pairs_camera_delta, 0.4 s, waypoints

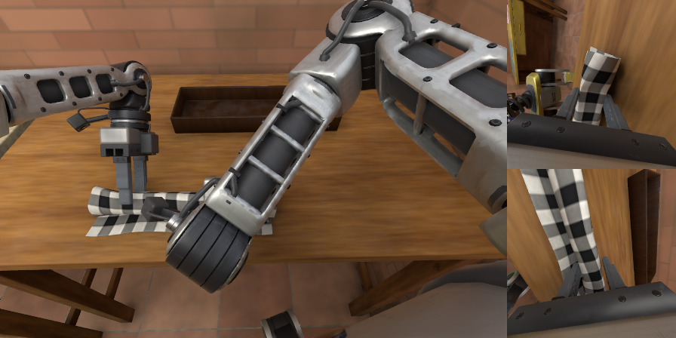R -42 62 428, 0 -5 100, 0 -100 -5, 40. L -225 48 447, 0 100 8, 0 -8 100, 44. Base. Head -19 50. Camera 414, 0 -64 -77

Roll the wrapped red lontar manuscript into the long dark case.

R: position x=+0 y=-6 z=-28 rotation rx=-14.4 ry=+0.0 rz=+0.1 grip=+3 | L: position x=+0 y=+5 z=-5 rotation rx=+10.5 ry=-0.1 rz=+0.1 grip=-10 | base forward=+0 left=+0 turn_left=+0.0
